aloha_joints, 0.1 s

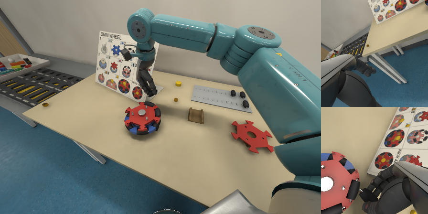R joints 119 25 -91 80 94 -96 36, 556 -138 115, -46 -26 -85, 83 24 -51, 20, tips 15 29 124, 24 64 125, 6 63 125. L joints -5 65 79 131 99 -112 13, 314 440 173, 0 0 -100, -99 17 0, 96, tips 15 13 123, 24 -101 126, 6 -106 125. Torso joints 177. Base. Head -23 44. Camera 203 -31 382, 66 -27 -70, -38 -92 0
[-0.091, 1.143, 1.382, 2.292, 1.730, -1.956, 0.231, 1.00, 0.015, 0.013, 0.123, 0.024, -0.101, 0.126, 0.006, -0.106, 0.125, 2.075, 0.433, -1.580, 1.403, 1.633, -1.679, 0.621, 0.20, 0.015, 0.029, 0.124, 0.024, 0.064, 0.125, 0.006, 0.063, 0.125, 0.177, 0.000, 0.000, 0.000, -0.393, 0.773]

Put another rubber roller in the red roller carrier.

[-0.091, 1.142, 1.381, 2.292, 1.730, -1.956, 0.230, 1.00, 0.015, 0.013, 0.123, 0.024, -0.106, 0.124, 0.006, -0.106, 0.125, 2.074, 0.233, -1.598, 1.189, 1.648, -1.708, 0.659, 0.05, 0.015, 0.034, 0.123, 0.024, 0.062, 0.125, 0.006, 0.060, 0.124, 0.177, 0.000, 0.000, -0.001, -0.391, 0.773]
